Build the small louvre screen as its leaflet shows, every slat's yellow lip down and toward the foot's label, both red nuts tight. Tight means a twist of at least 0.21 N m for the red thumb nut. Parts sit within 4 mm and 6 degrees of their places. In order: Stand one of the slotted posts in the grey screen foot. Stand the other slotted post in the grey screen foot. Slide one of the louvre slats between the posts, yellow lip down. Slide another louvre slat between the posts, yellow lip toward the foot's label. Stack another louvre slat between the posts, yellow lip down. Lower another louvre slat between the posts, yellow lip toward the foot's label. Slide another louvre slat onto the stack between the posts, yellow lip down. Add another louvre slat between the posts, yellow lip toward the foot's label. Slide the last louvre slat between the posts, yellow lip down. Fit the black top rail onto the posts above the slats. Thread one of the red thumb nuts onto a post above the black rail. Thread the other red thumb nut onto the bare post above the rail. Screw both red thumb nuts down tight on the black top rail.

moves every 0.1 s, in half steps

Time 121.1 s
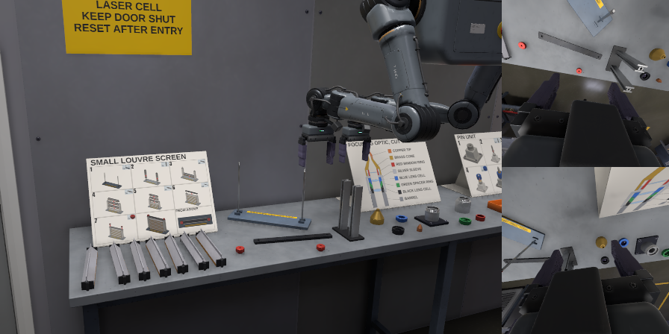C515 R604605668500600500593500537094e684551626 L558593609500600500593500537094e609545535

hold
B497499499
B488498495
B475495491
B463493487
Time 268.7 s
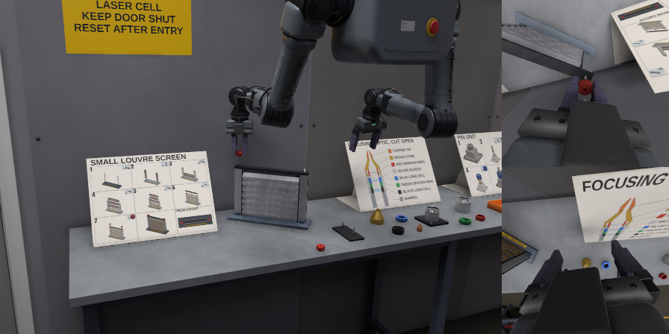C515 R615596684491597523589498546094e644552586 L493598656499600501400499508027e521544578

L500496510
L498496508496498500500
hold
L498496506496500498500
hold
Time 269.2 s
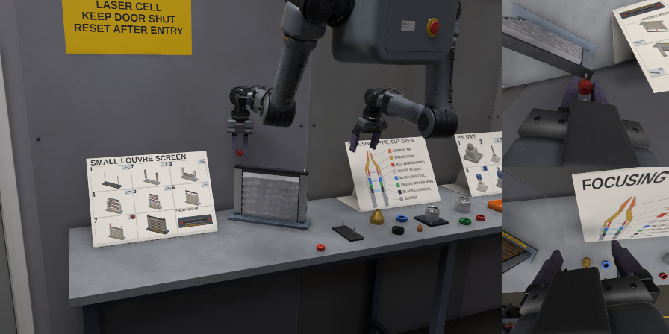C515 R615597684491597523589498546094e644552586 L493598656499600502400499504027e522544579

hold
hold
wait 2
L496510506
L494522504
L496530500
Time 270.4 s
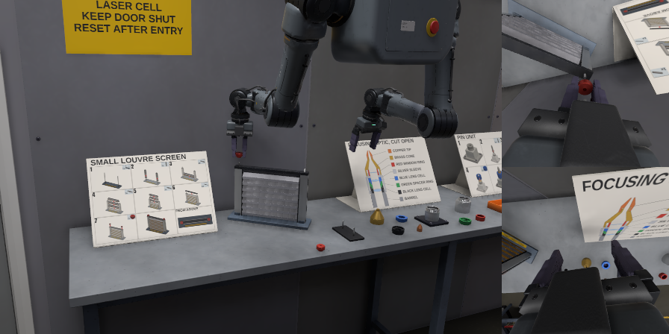C515 R615597684490597523589498546094e644552586 L493599657498600504400498505027e525545579

hold
L500498498500506500500
L502498494500514500500
L502498492500518500500
L502498492500520500500
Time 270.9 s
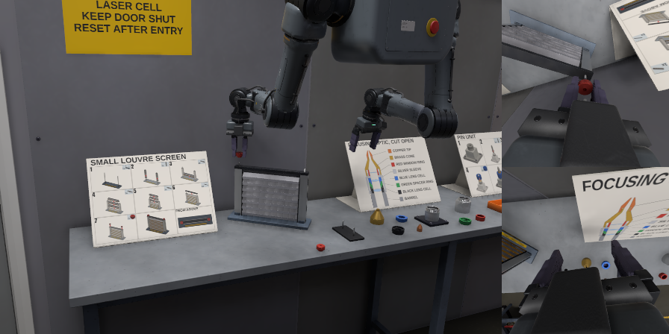C515 R615597684490597523589498546094e644552586 L493599656499600504401498515027e524545577

L502496494500524500500
L502496496498526500500
L500496500498526500500
L498494504498528500500
L498494506498530498500
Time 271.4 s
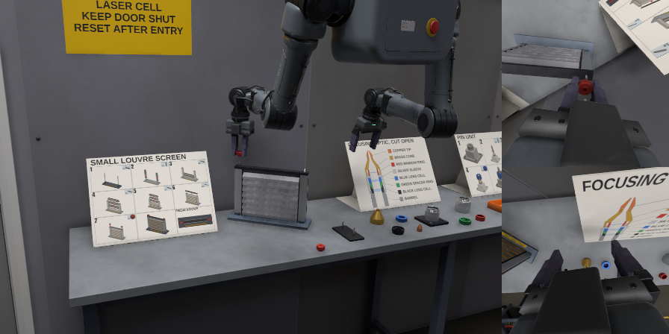C515 R615597684490597523589498546094e644552586 L493598656500600503408499540027e523546575

L496496506498528500500
L498496504498526500500
L498496502496526500500
L498498502498518500500
L500498502500510500500
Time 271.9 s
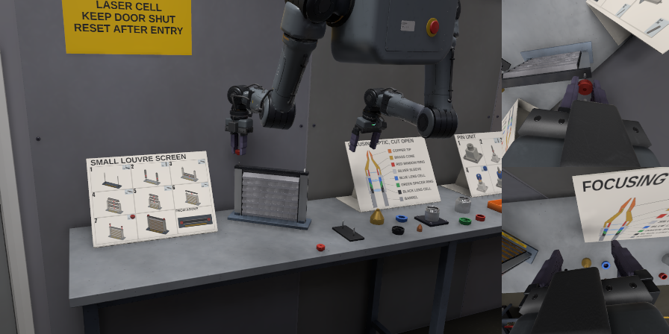C515 R615596685490597523589498546094e644552586 L492597657500600501419500558027e522545576

hold
L500500500500502500500
hold
hold
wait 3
L500514500
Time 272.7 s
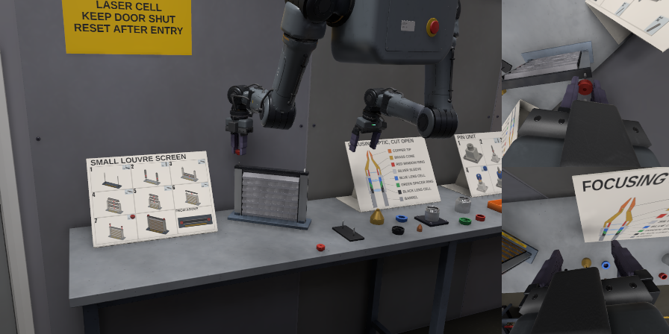C515 R615597684490597523589498546094e644552586 L492597657500600501420500560027e522545576

L500528500
L502532500
L500528500
L500522500
L500516500
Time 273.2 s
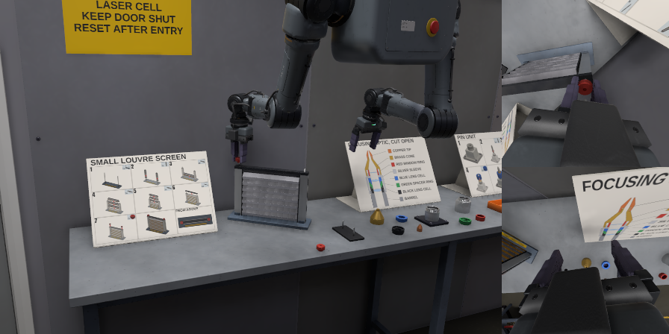C515 R615596684490597523589498546094e644552586 L493604657501600501420500560027e526546578

L500512500
L500512500
hold
L500502500
hold
hold
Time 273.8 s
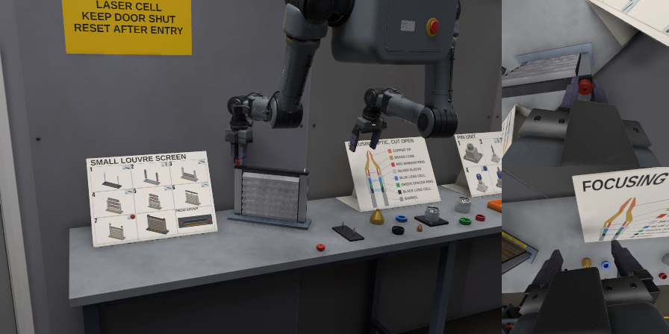C515 R615597684490597523589498546094e644552586 L493606657500600501420500560027e527546578

R492506484500496498460
R481514466500492496460
R469524443500486494460
R458532427498482492500
R454536415498480492460
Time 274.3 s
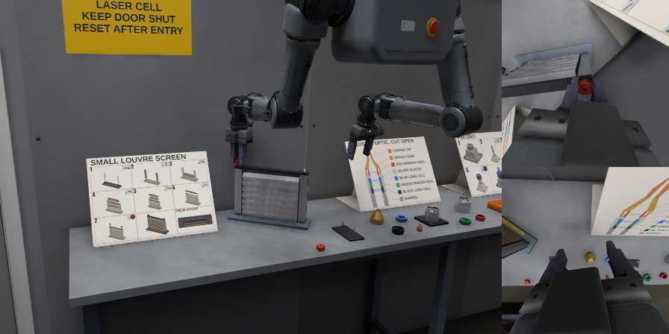C515 R609601673493597522584493554077e662550586 L493606657500600501420500560027e527546578

R452538413498476492473
R452540411496474492500
R448540411496474494500
R450540411494472494500
R452542413494470494500
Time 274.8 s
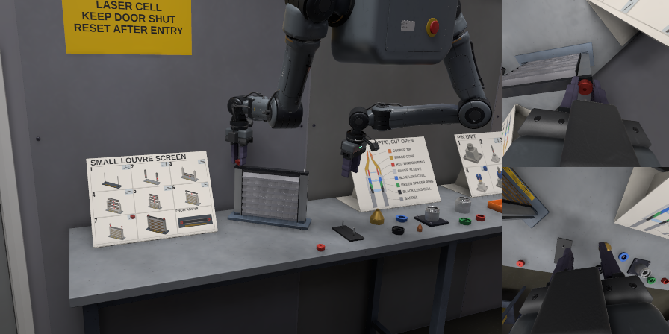C515 R595614646497598518566489574050e681545605 L493606657500600501420500560027e527546578

R450542413492468494500
R452542415492466494500
R448544413492464496500
R450546415492464496500
R452544415492464496500
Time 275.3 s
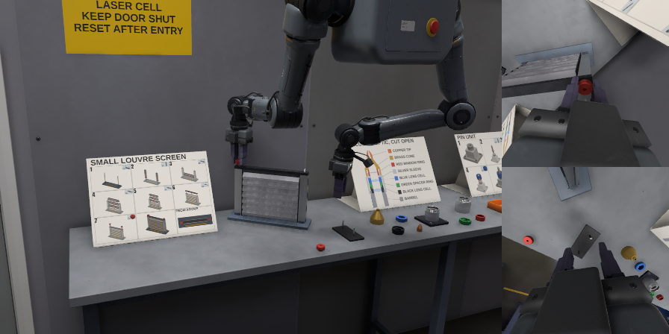C515 R581626622498599510538491592050e672549616 L493606657500600501420500560027e527546578

R454544415492464496500
R454546417492464496500
R454546417492464496500
R456546415492464498500
R458544417494466498500
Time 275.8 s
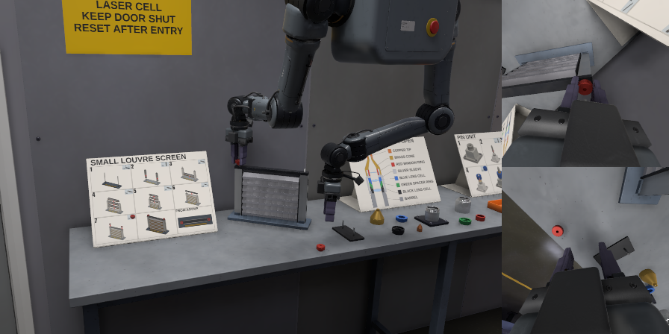C515 R570638602499600504507496600050e655553616 L493606657500600501420500560027e527546578

R464540425494468498500
R467534437496472498500
R479524457496482500500
R487514474498490500500
R496508488
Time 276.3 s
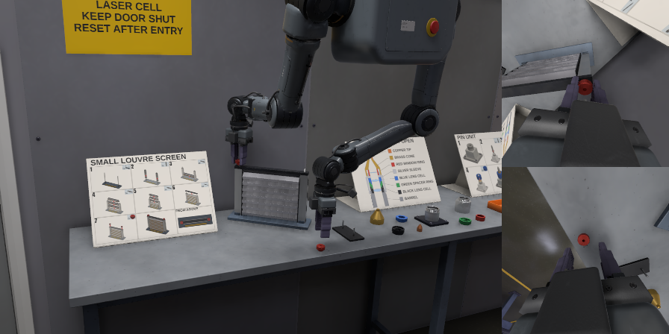C515 R562646586500600501485499599050e641555613 L493606657500600501420500560027e527546578

R496502494498498500500
hold
hold
hold
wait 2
R500518500
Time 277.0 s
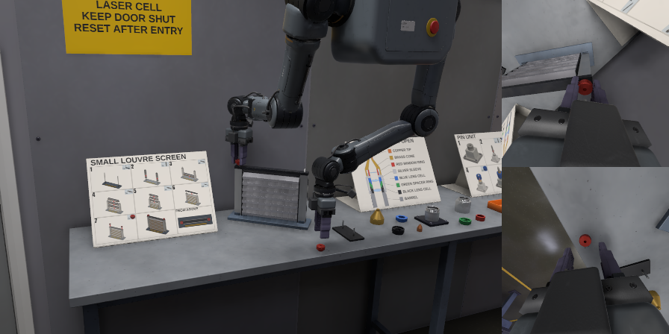C515 R562646586500600500485500599050e641555612 L493606657500600501420500560027e527546578

R500536500
R500548500
R500550498
R500542500
R500528500
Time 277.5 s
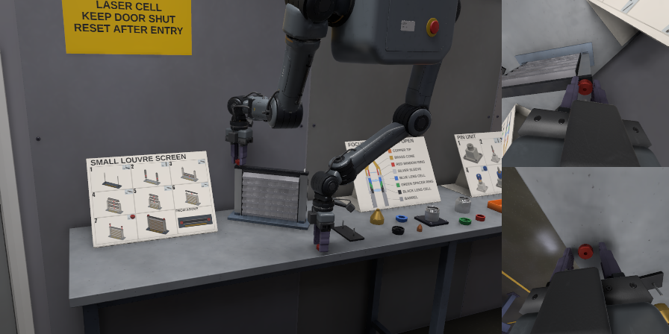C515 R562659586500600500485500599050e634554611 L493606657500600501420500560027e527546578

R500514502
R500504500
hold
hold
hold
R500500500500500500464
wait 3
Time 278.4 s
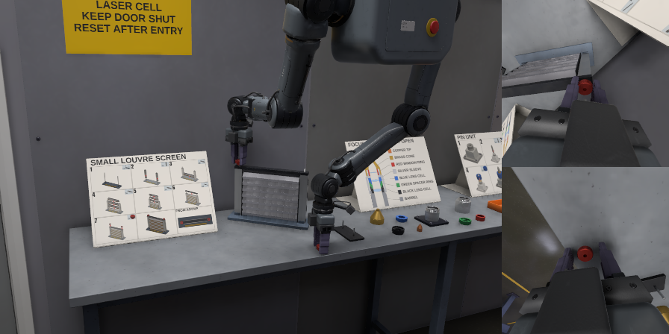C515 R562660586500600500485500599047e633554611 L493606657500600501420500560027e527546578

hold
hold
hold
hold
R500496500502500500500
R504480502508502500500
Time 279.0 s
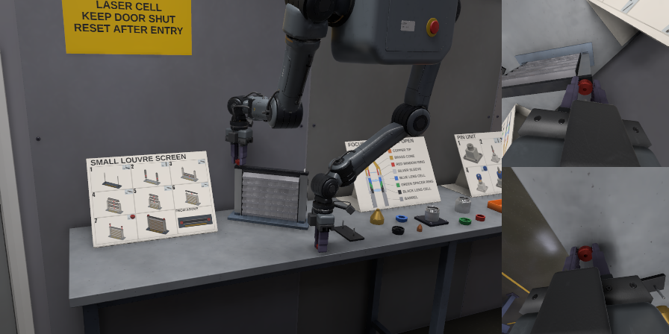C515 R562659586500600500485500599027e633554611 L493606657500600501420500560027e527546578

R508462506514504498500
R514438518524502499500
R515420532532498497500
R521412543534488495500
R519412550532480495500
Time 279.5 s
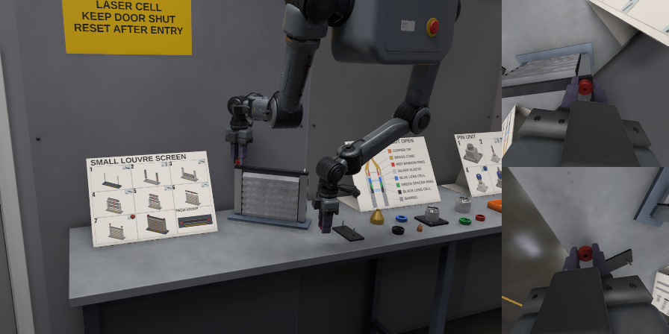C515 R566641592501597523482477596027e638553622 L493606657500600501420500560027e527546578

R515412558524474493500
R511414560514468490500
R507424556506464490500
R501436552500464490500
R497446546496464490500
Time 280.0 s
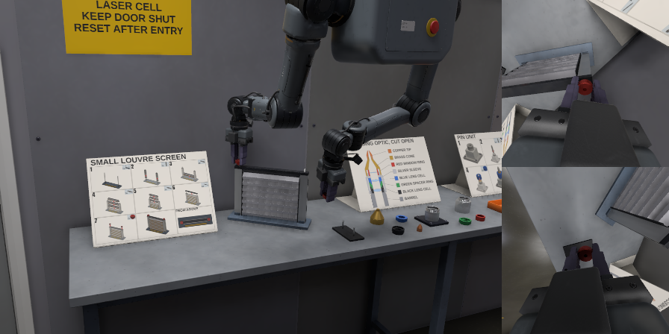C515 R568620608499594534453469583027e644549636 L493606657500600501420500560027e527546578

R495454540492466490500
R493458536492466490500
R491462536492466490500
R491466534492466492500
R489468532492466492500
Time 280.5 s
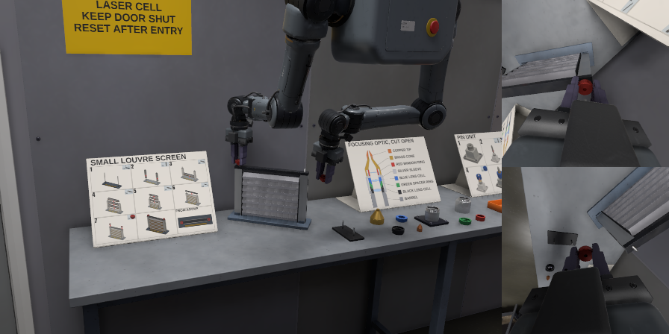C515 R566608618498597525426481565027e654551628 L493606657500600501420500560027e527546578

R489470530492466492500
R487472530492466492500
R487476530492466492500
R485478528494466494500
R485480526494464494500
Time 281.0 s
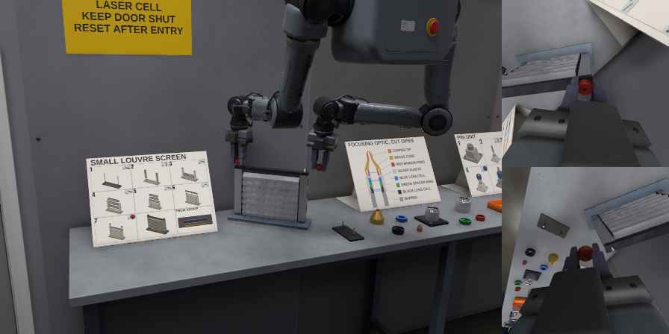C515 R563601626498599517408491538027e653554613 L493606657500600501420500560027e527546578

R485482526494464494500
R483486524492464496500
R481488524492464496500
R481492524492464496500
R481494524494464496500
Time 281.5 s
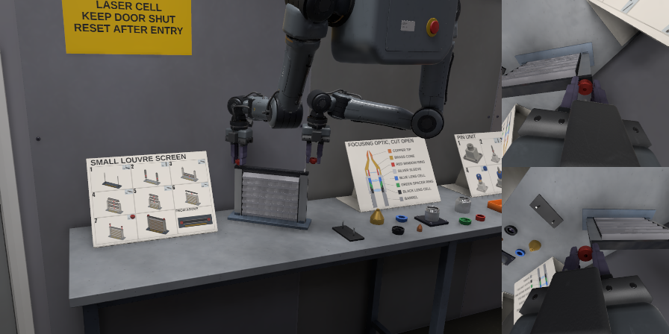C515 R558597633498600509400497505027e642555602 L493606657500600501420500560027e527546578

R481496524494464496500
R483496524492464496500
R484498520492466498500
R486500516494470498500
R490500512498480498500
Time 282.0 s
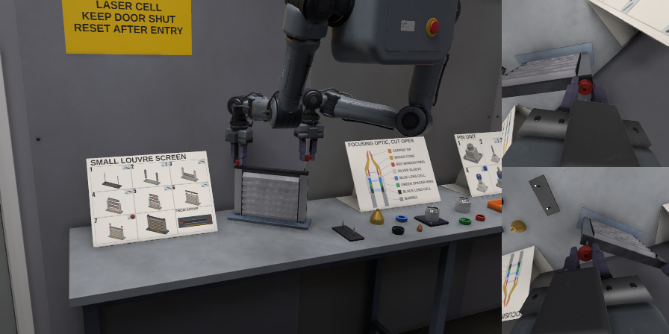C515 R554597638499600502403499475027e630554598 L493606657500600501420500560027e527546578

R494500508498490498500
R498500504500494498500
R500500502500498500500
hold
R500500500
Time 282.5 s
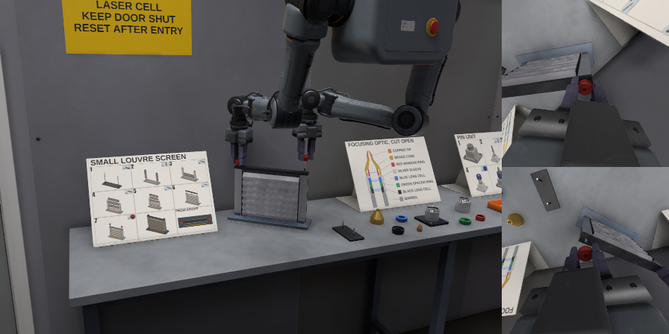C515 R553597639500600500405500468027e628553598 L493606657500600501420500560027e527546578

hold
hold
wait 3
R500514498
R498528498
R498532498
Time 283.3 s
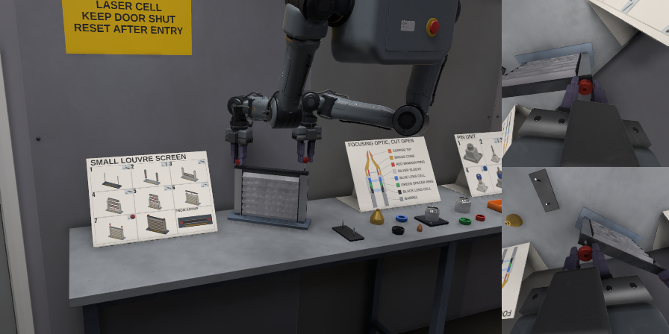C515 R553600639500600501405500468027e630554600 L493606657500600501420500560027e527546578

R498528498
R500522498
R502516500
R500514500
R500512500
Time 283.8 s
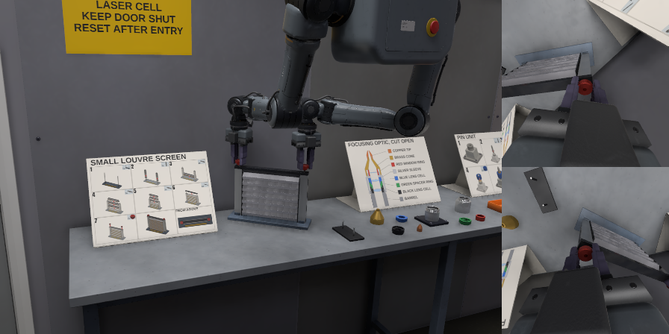C515 R553606639500600500405500468027e632554603 L493606657500600501420500560027e527546578

R500508500
hold
hold
R500502502500534500500 L500502500500534500500
R500502502500570500500 L500502500500572500500
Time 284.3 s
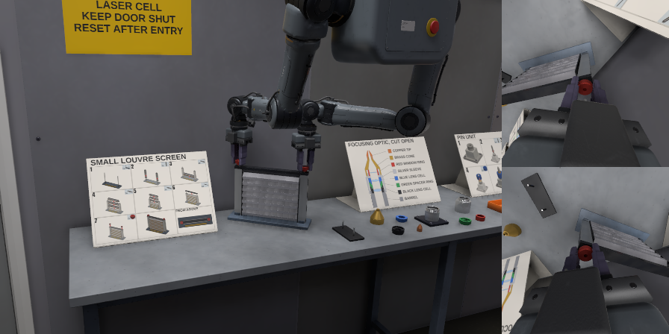C515 R553607639500600500401500485027e632554604 L492606657501600501432500573027e527546577

R500502502500594500500 L500502500500594500500
R498502502500608500500 L502502500500608500500
R498502502500614500500 L502502500500616500500
R498502502500616502500 L502502500500616500500
R498502502500616502500 L502502498500616500500
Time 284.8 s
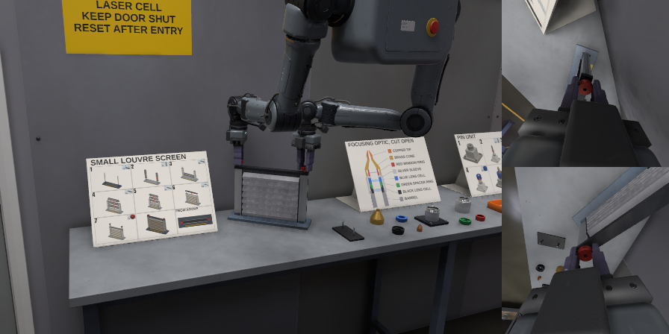C515 R553607639500600500435500576027e636555606 L492606657501600500527500596027e526547574

R498500502500616500500 L502502498500616500500
R498500502500618500500 L502502498500616500500
R498500502500618502500 L502502498500616500500
R498500502500616502500 L502502496500616500500
R498500502500616500500 L500502496500616500500
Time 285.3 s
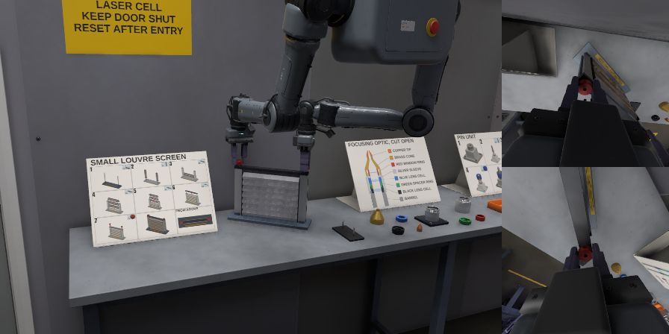C515 R553607639500600500538500593027e638555609 L493607657500600500598500520027e525547573

R498500502500616500500 L500502496498616500500
R498500502500616500500 L500502496498616500500
R498500502500616500500 L498502496500616500500
R498500502502616500500 L498502496500616500500
R498500502502616500500 L498502496500616502500
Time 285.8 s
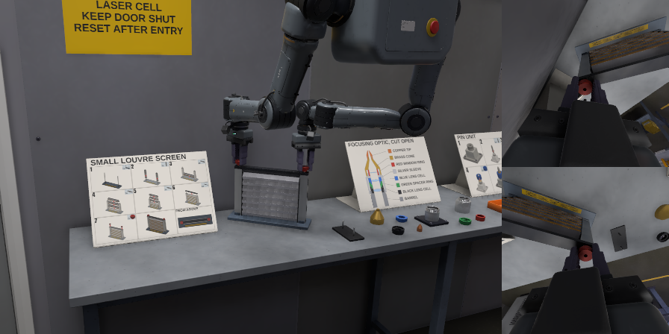C515 R553607639500600500600500509027e636554614 L493607657500600500563500422027e521546575

R498500502500618500500 L496502498500616502500
R498500502500618500500 L496502498498616500500e459478521
R500500502500614500500 L496502500500612502500
R500500502500600500500 L496502500500600502500
R500500502500582500500 L496502500500582500500e480490508
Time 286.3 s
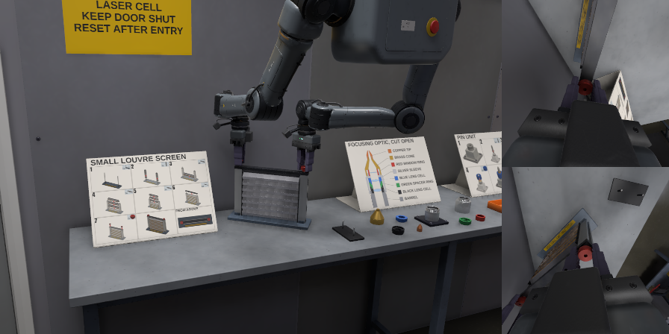C515 R553607639500600500561500420027e632553619 L493607657500600500468500405027e512540580

R500500502500548500500 L496502500500548500500
R500500502500518500500 L496502500500518502500
hold
hold
R500500502500500500512 L496502502500498500512
hold
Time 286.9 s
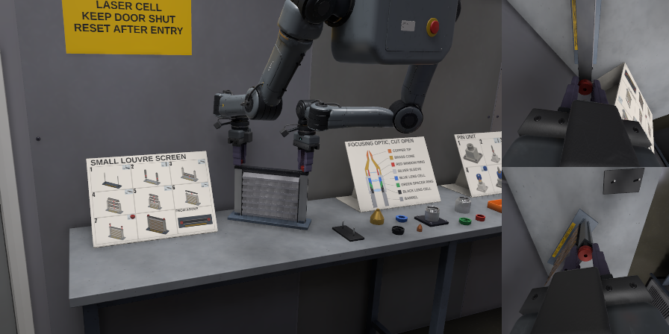C515 R553607639500600500548500412027e631553620 L493607657501600500455500411027e511540581

hold
L496502502500500502500
hold
L498502500
R500500498500494500500 L500500500500494500500
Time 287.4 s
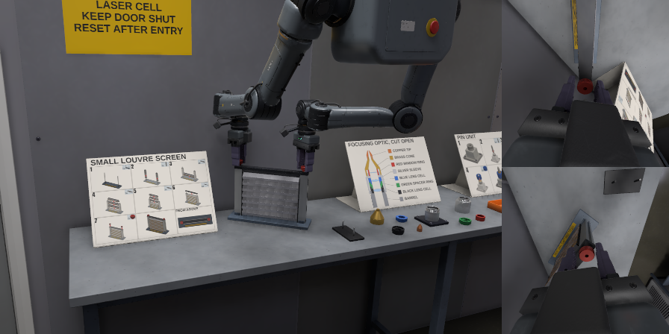C515 R553607639500600500548500412039e631553620 L493607657500600500455500411039e511540581

R500500498500466500500 L502500500500466500500
R500500500500434500500 L502500502500434500500
R500500500500408500500 L502500500500408500500
R500500500500392500500 L500500500500394502500
R500500500500388500500 L500500500500388502500
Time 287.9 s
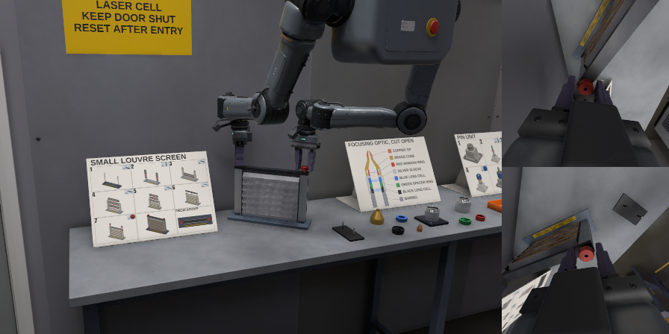C515 R553607639500600500592500461039e634554617 L493607657500600499519499402039e517543578

R500500500500388500500 L500500498500386500500
R500500500500386500500 L500500500502388500500
R500500500500386500500 L498500500500388502500
R500500500500388502500 L500500500500388502500
R498500500500388502500 L500500502500386502500
